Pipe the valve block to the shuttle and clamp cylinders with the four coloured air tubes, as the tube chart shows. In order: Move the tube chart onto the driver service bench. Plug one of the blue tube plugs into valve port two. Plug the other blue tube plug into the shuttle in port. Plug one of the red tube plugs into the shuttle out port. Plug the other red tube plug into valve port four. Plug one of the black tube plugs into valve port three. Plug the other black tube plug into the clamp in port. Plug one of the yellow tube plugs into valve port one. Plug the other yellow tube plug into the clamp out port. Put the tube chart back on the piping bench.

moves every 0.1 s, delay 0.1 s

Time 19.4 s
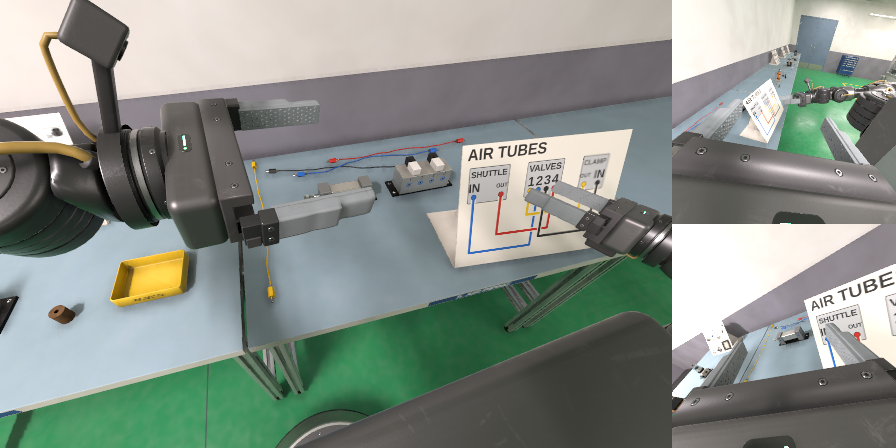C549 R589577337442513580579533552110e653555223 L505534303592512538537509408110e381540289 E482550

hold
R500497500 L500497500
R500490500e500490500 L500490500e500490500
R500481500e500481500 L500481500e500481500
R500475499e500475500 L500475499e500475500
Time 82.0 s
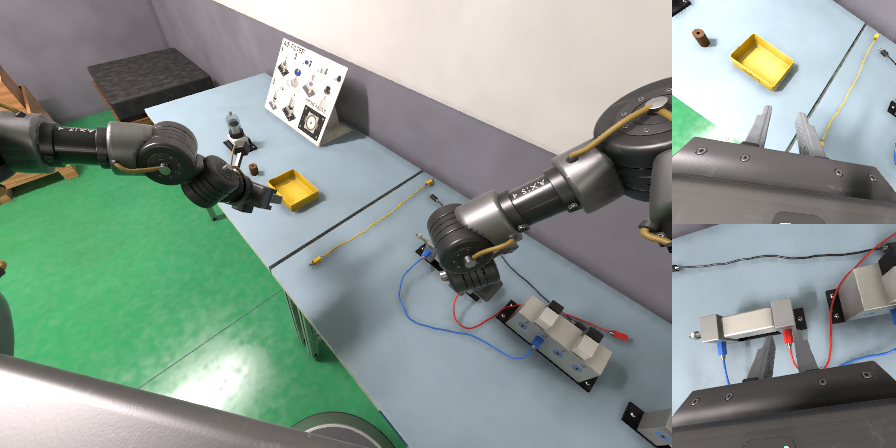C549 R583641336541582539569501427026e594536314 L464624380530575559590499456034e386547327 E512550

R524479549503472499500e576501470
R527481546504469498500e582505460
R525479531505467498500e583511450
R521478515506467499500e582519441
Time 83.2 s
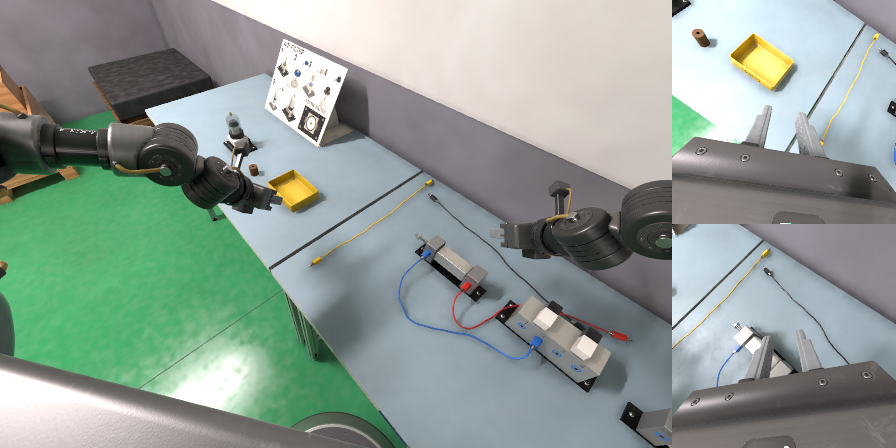C549 R599624352496575566600500506032e648542275 L464624380530575559590500456034e386547327 E512550

R500500500
B500500497
B500500489
B500500479
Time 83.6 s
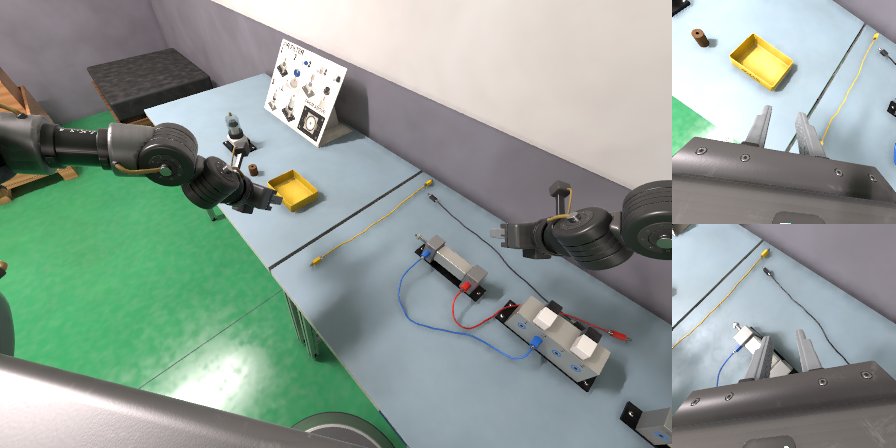C549 R599624352496575566600500506032e649542275 L464624380530575559590499456034e386547327 E512550

L502500500 B500500469
R502500499 B500500461
R502500499 B500500453
B500500446
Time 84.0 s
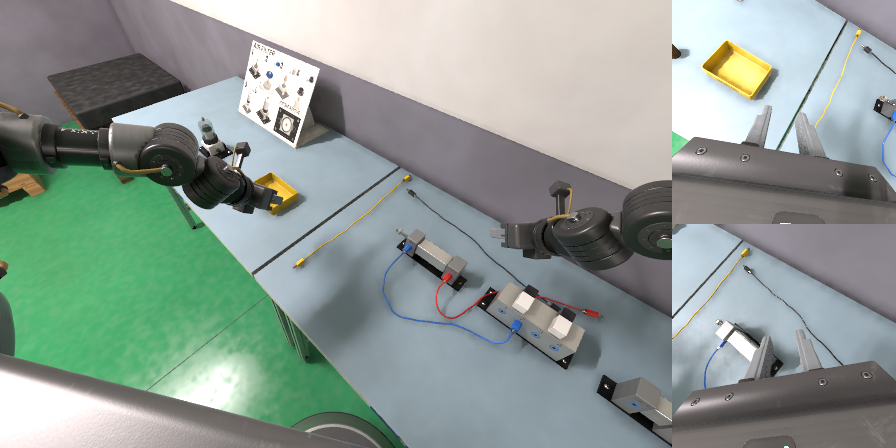C549 R599624352496575566600500506032e648542274 L465624380530575559590499456034e386547327 E512550

B500500439
R501500499 L501500500 B500500433
B500500428
B500500423
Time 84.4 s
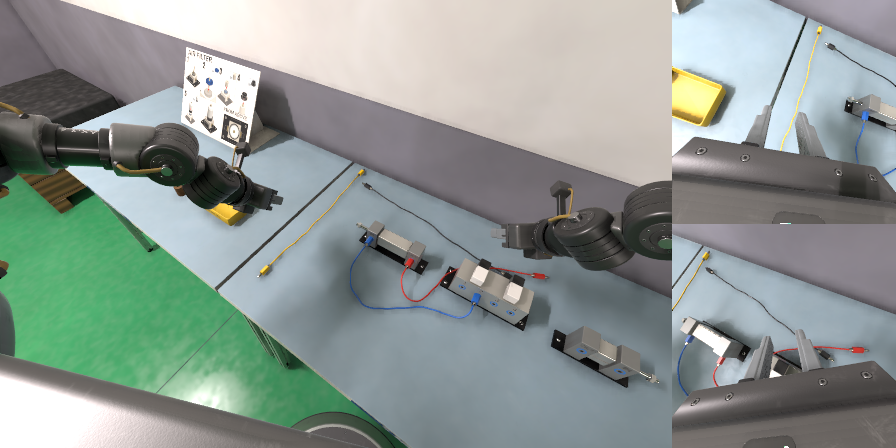C549 R599624352496575566600500506032e649542274 L465624380530575559590499456034e387547327 E512550

L501499499 B500500419
B500500417
B500500416
R500499499 B500500414
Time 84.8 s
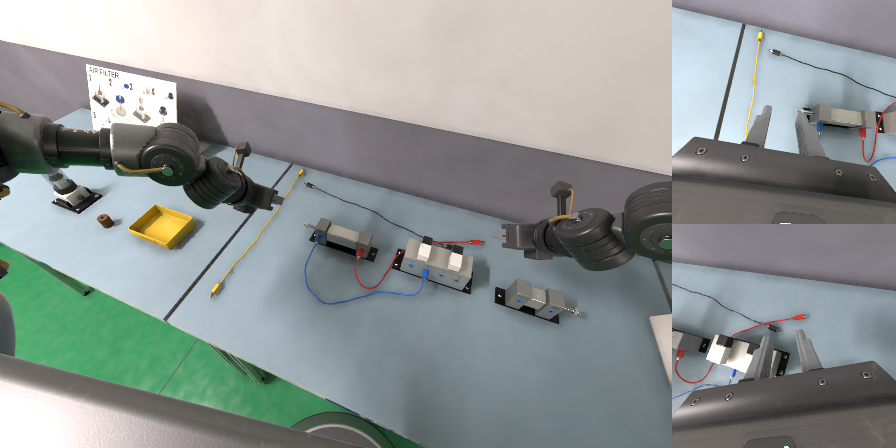C549 R599624352496575566600500506032e649542274 L465624380530575559590500456034e387547327 E512550

B500500415
B500500416
B500500418
B500500422
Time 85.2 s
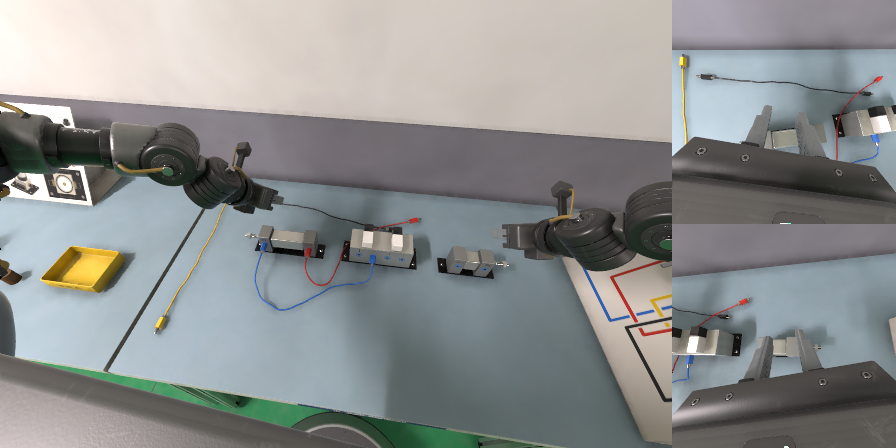C549 R599624352496575566600500506032e649542274 L465624380530575559590500456034e387547327 E512550

B500500428
R499500500 B500500433
B500500438
B500500445
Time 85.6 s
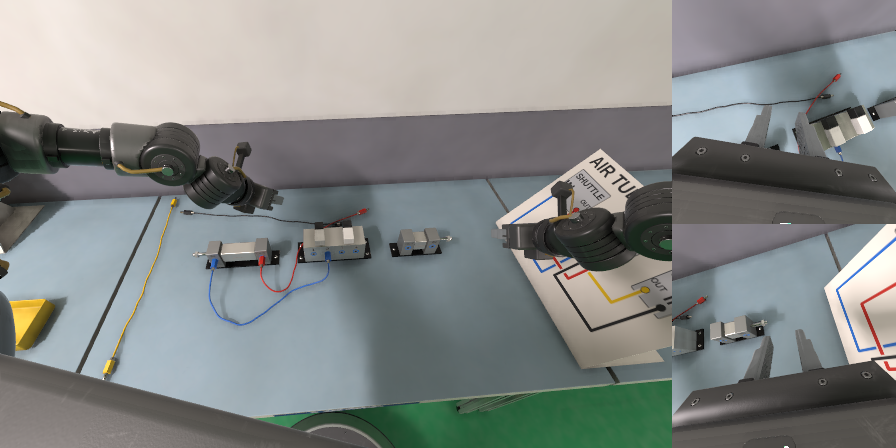C549 R599624352496575566600500506032e649542274 L465624380529575559590500456034e387547327 E512550

L499500500 B500500452
R499499500 B500500461
L498500500 B500500470
R498499501 B500500478
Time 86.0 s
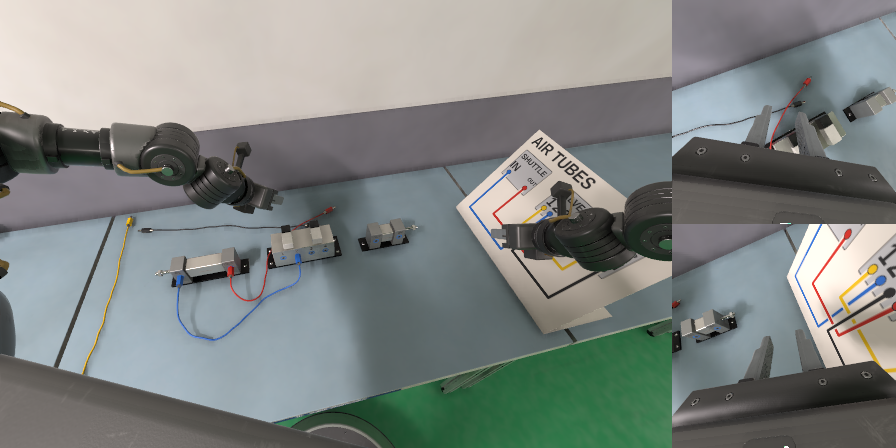C549 R599624352496575566600500506032e648542274 L465624380529575559590500456034e386547327 E512550

L498500499 B500500487
R498500501 L498500499
hold
hold
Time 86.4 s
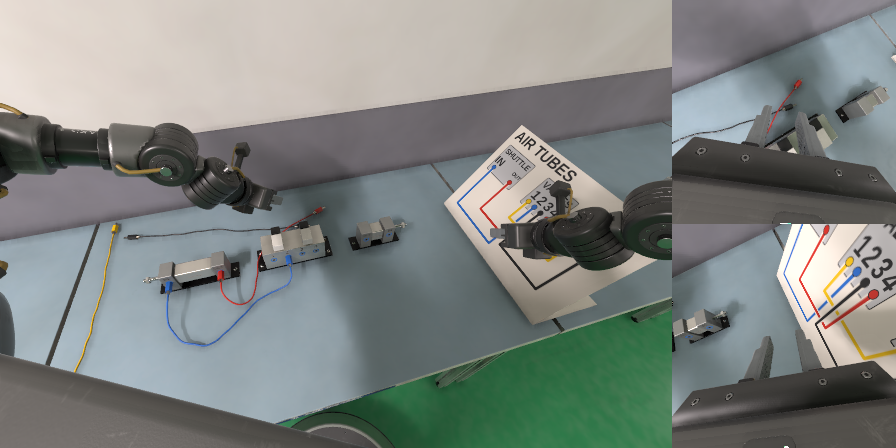C549 R599624352496575566600500506032e648542275 L464624380529575559590500456034e386547327 E512550

hold
R501500500
hold
hold
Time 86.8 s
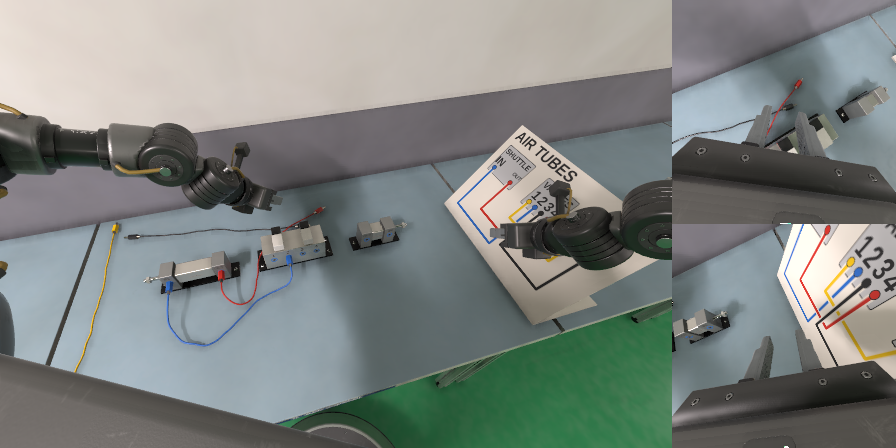C549 R599624352496575566600500506032e648542275 L464624380530575559590500456034e386547327 E512550

hold
L507505508500504500500
L516510517500508500500
L526516527499512501500
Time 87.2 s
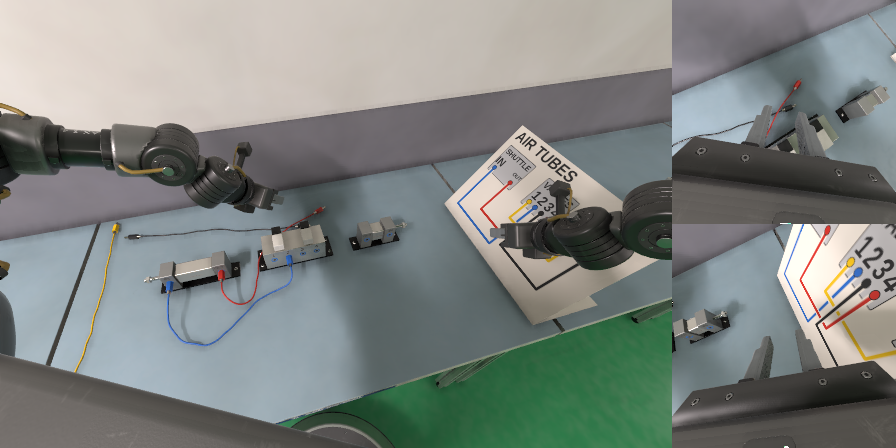C549 R599624352496575566600500506032e649542275 L467626383532575558588500452034e388549328 E512550

L533518534499515501500
L538519539499518501500
L539521541500519500500
L537527539500518500500e547518520
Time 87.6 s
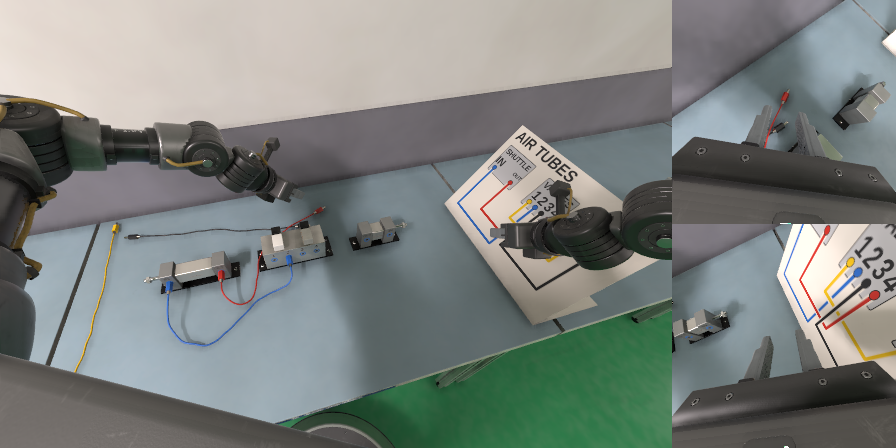C549 R599624352496575566600500506032e648542275 L481634398543576548574500433034e402554336 E512550

L531533533500516500500e549521518
L522536523500511500500
L512536513500506500500
L505531505
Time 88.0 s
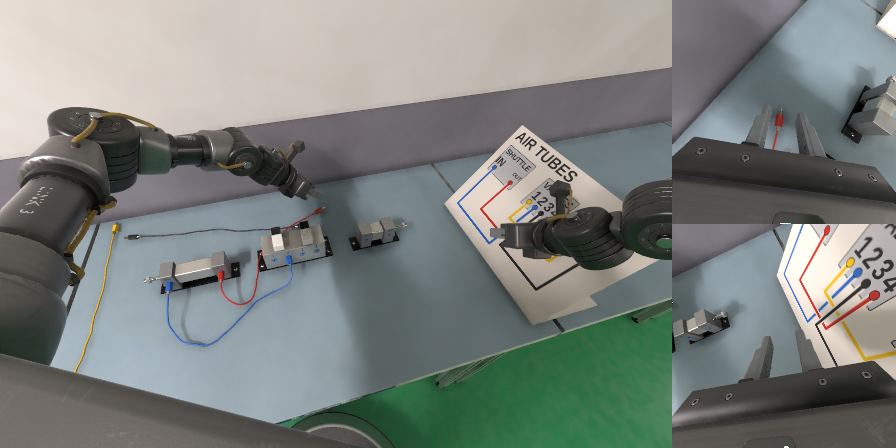C549 R599625352496575566600500506032e648542275 L490648408550577540562499422034e417563340 E512550

L501523501501501500500
L499512499
hold
L500500500
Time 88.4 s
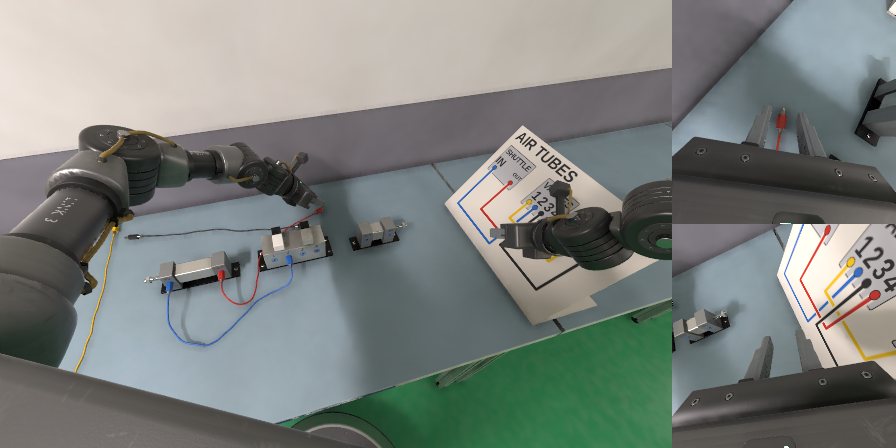C549 R599624352496575566600500506032e648542275 L491654408551576540562500421034e420568340 E512550

hold
hold
L500508499500498500495
L500516497500497500493
L500520497
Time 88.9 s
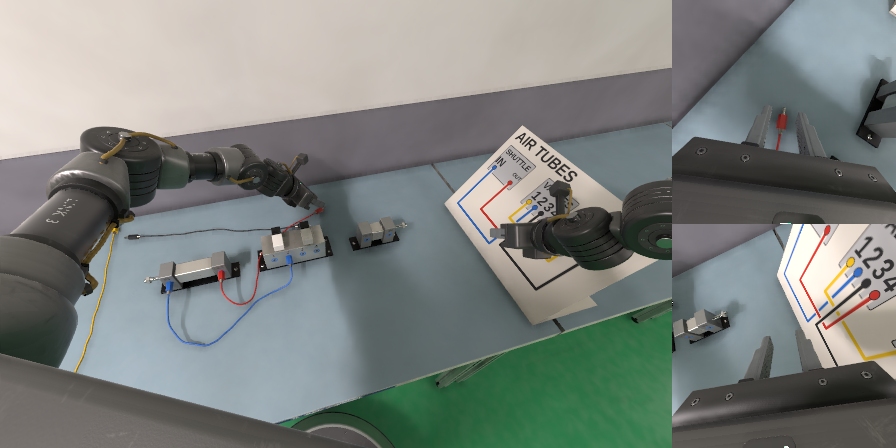C549 R599624352496575566600500506032e648542275 L491657408550576541563500422027e420570340 E512550

L500517499500498500500
L500515499
L500514499500499501495
L500510500
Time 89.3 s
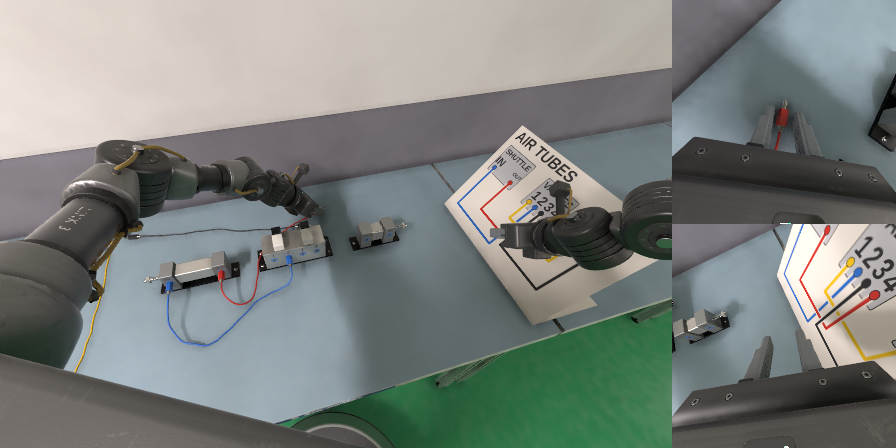C549 R599624352496575566600500506032e648542275 L491663408549577541565500424022e422574339 E512550

L500506499500500500500
L499502500
hold
hold
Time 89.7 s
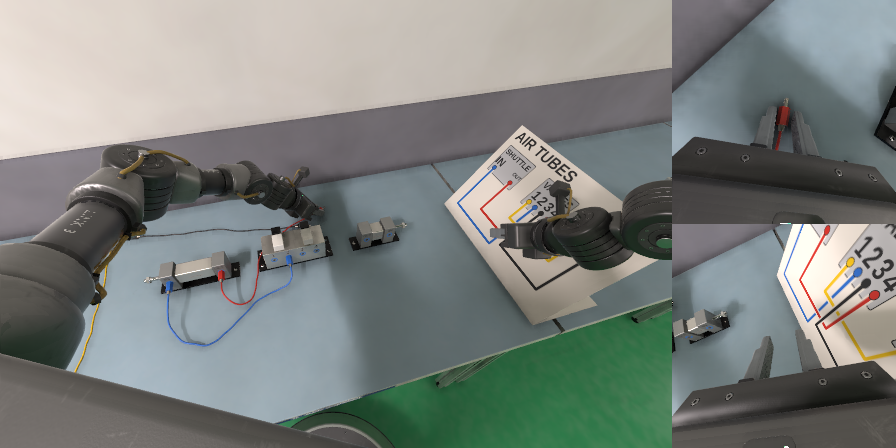C549 R599624352496575566600500506032e648542275 L491665408549577541565500424022e423576339 E512550

L500501500500500500478
hold
hold
hold
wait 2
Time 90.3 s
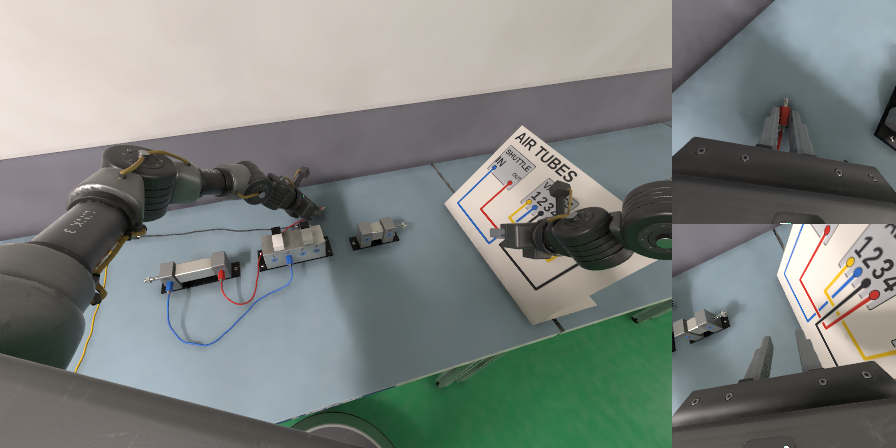C549 R599624352496575566600500506032e648542275 L491665408549577542565500424014e423576339 E512550

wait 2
L500489499
L499476498500499500500
L498464494500497500500
L497461486500495500500
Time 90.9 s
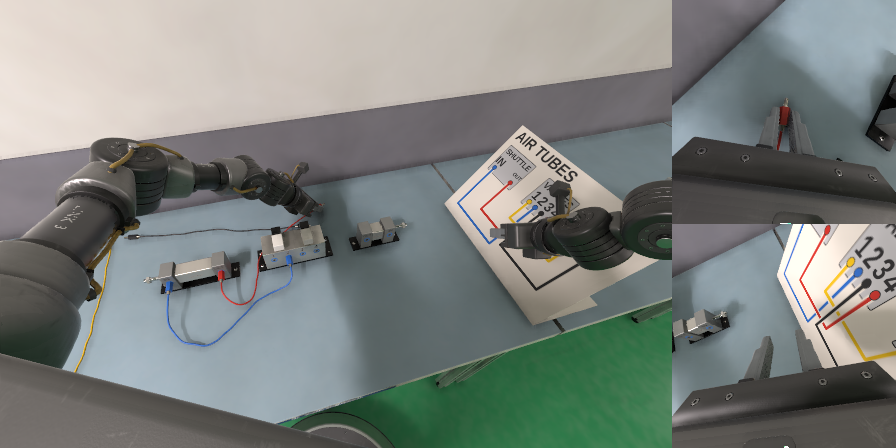C549 R599624352496575566600500506032e648542274 L490657406548577543566500425014e419570339 E512550

L495457475500491500500
L492455467499487500500
L490451461499485500500e472466494
L490451460499485500500e479466495
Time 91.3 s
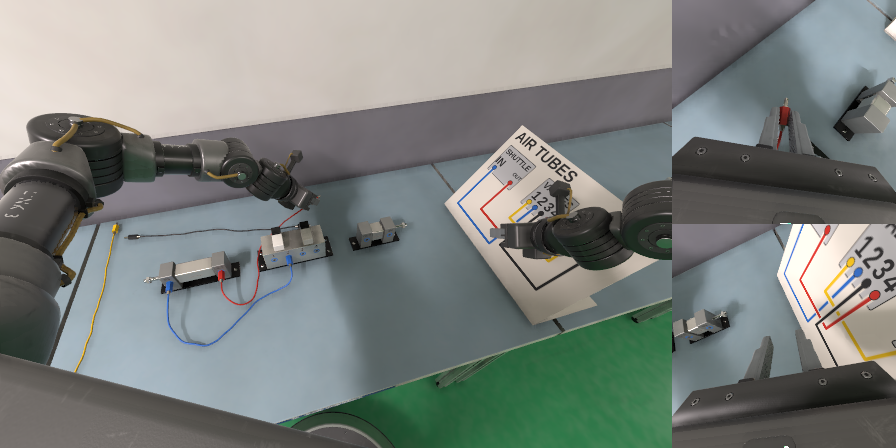C549 R599624352496575566600500506032e648542275 L488639395541577550577500436014e407558338 E512550

L490450459500484500500e487465496
L490451458500484501500e497463498
L491450458499484501500e509457502
L494453459499483501500e527450506
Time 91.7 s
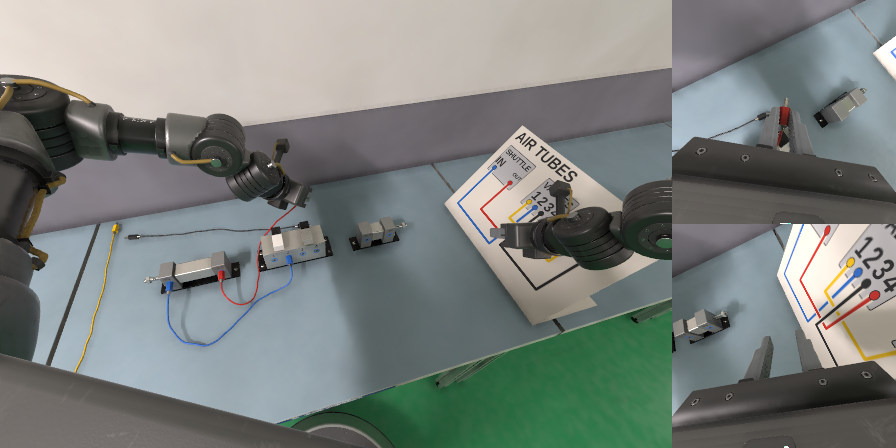C549 R599624352496575566600500506032e649542275 L484619378530576557589500454014e404544336 E512550

L509460466499480501500e558445512
L526470472499477501500e594437511
L544484480500476501500e623437502
L554497486500476502500e632449488
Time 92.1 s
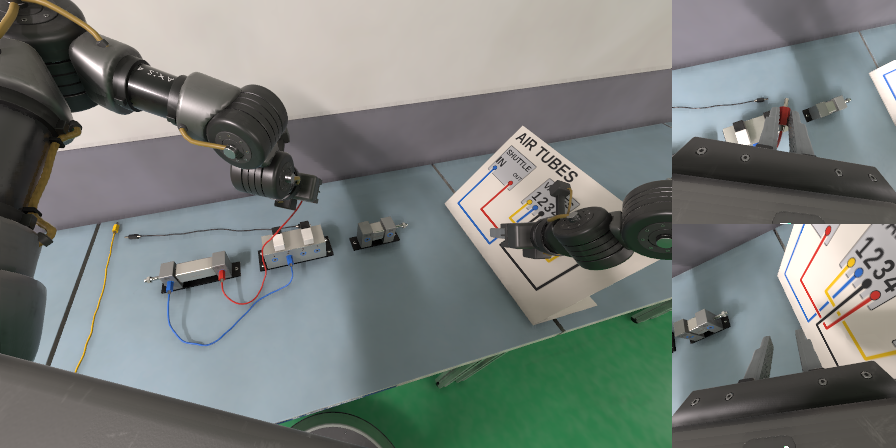C549 R599624352496575566600500506032e649542275 L492607366513577563598499481014e435521340 E512550

L553506477500477501500e629462472
L544509462500478501500e617475460
L528512449500480500500e595491459
L517517443500481500500
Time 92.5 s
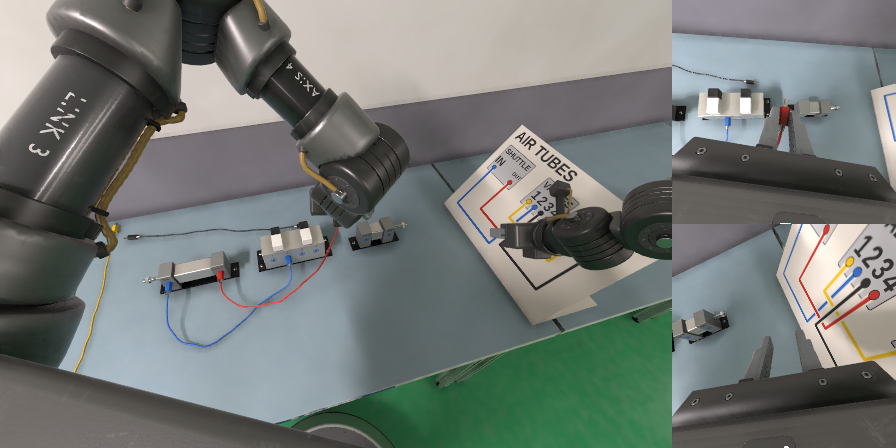C549 R599624352496575566600500506032e648542275 L509610353493577564599500510014e480510327 E512550

L499531456500485500500
L485545476500490500500
L473554497499495500500
L468554509
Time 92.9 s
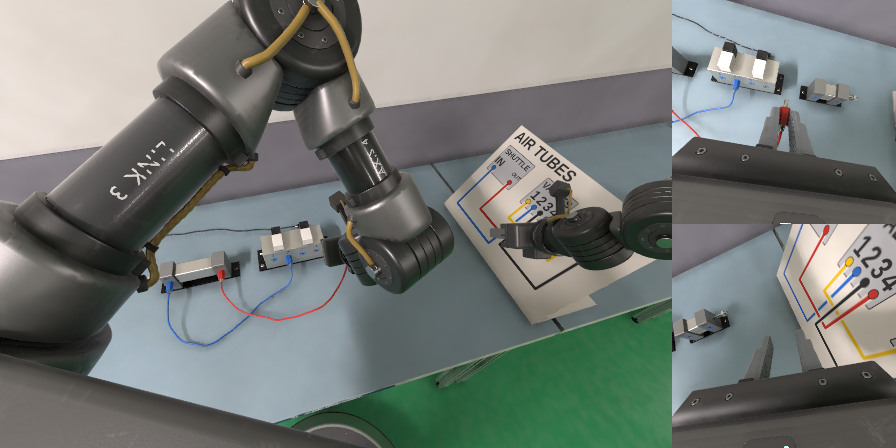C549 R599624352496575566600500506032e648542275 L505626342484577562597500525014e494524324 E512550

L470549513
L476543511
L485539510
L491536510
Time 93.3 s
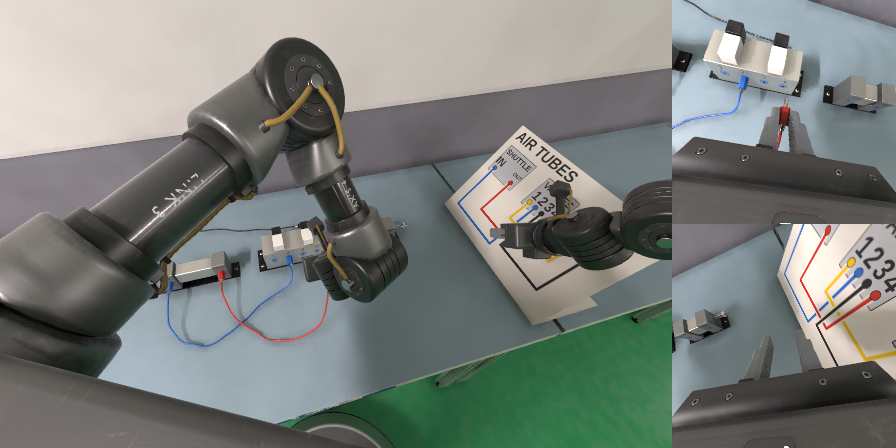C549 R599624352496575566600500506032e648542275 L496644346483577562597500526014e490540331 E512550

L495532510
L496525511e488525508
L496516512e483519509
L496509512e481514509
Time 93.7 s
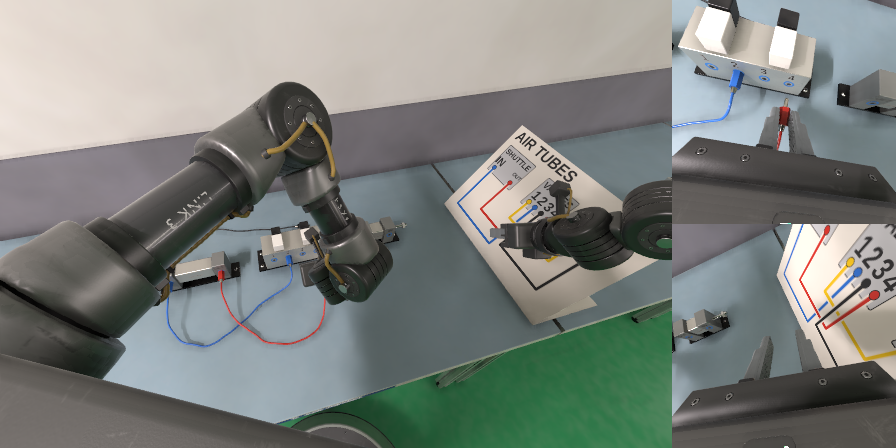C549 R599624352496575566600500506032e648542275 L494655351483577562597500526014e485551334 E512550

L497503509
hold
hold
hold
